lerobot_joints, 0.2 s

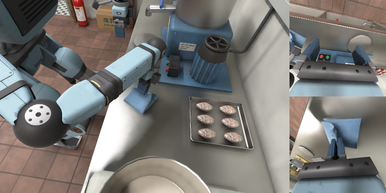R joints 70 30 -84 91 73 -109 91, 582 -199 59, -19 -33 -93, 47 80 -38, 5. L joints 74 23 -77 115 79 -102 89, 457 38 174, 0 0 -100, 0 100 0, 94. Torso joints 306. Camera 625 -619 576, -5 60 -80, 99 14 5
{"right_j1.pos": 70.3, "right_j2.pos": 30.4, "right_j3.pos": -83.7, "right_j4.pos": 91.3, "right_j5.pos": 73.0, "right_j6.pos": -108.6, "right_j7.pos": 90.6, "right_grip.pos": 5, "left_j1.pos": 74.3, "left_j2.pos": 22.9, "left_j3.pos": -77.4, "left_j4.pos": 114.6, "left_j5.pos": 79.3, "left_j6.pos": -101.6, "left_j7.pos": 89.0, "left_grip.pos": 100, "t1.pos": 306.5}

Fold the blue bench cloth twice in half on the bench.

{"right_j1.pos": 71.2, "right_j2.pos": 29.3, "right_j3.pos": -86.0, "right_j4.pos": 89.7, "right_j5.pos": 73.9, "right_j6.pos": -107.1, "right_j7.pos": 90.7, "right_grip.pos": 6, "left_j1.pos": 74.3, "left_j2.pos": 22.9, "left_j3.pos": -77.4, "left_j4.pos": 114.6, "left_j5.pos": 79.3, "left_j6.pos": -101.6, "left_j7.pos": 89.0, "left_grip.pos": 100, "t1.pos": 306.0}
